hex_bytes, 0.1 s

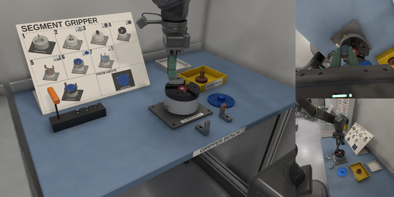R 73 296 654, 0 100 0, -3 0 100, 17. Base. Camera 459, 1 51 86, 100 -1 0

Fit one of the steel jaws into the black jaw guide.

82886485B800800800FFF800800800
